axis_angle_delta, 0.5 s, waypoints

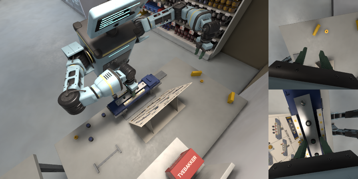R 381 -94 186, 0 0 -100, -100 1 0, 45. L 504 459 247, 0 1 -100, 92 -39 0, 43. Base. Camera 773 -331 887, -46 32 -83, 64 76 -7

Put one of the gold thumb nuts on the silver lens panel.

right position: 0.7 -8.5 4.0; rotation: 0.00 -0.02 1.00 7.8
left position: 6.3 1.3 -7.0
base: 0.0 0.0 0.0
